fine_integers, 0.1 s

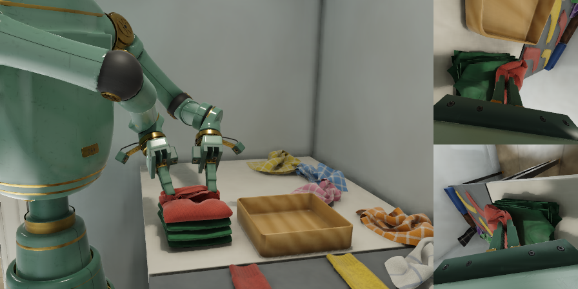R 354 18 895, 56 -47 -68, -39 58 -72, 7. L 437 74 896, 32 -64 -69, 39 -58 72, 7. Base. Camera 774 -744 1222, -36 90 -24, 93 37 1
35410,1754,89529,-8581,24142,-9590,712,43662,7385,89560,22552,6438,1806,685,0,0,0

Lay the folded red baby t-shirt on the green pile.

35228,1997,89189,-8586,24135,-9591,444,43433,7540,89215,22553,6429,1815,444,-5,7,-4
